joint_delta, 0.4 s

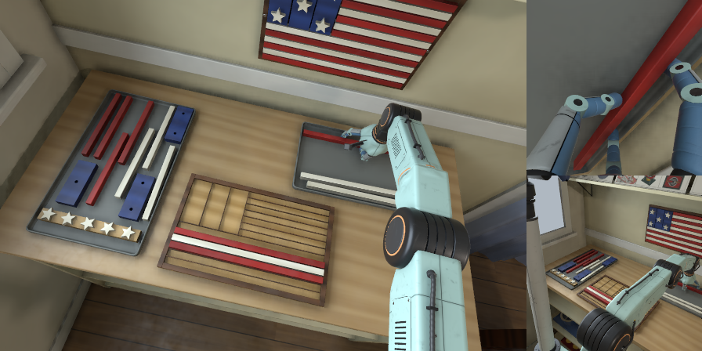R joints 6 78 29 1 53 -2, 772 -78 852, 28 -2 -96, 96 -7 28, 84, tips 0 3 140, 65 32 148, -65 36 148. Torso joints 319. Base. Camera 194 257 1647, 47 -3 -88, 13 -99 10

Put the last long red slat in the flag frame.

R501487518499534496505t500495503i502509498m499503499 B500500500
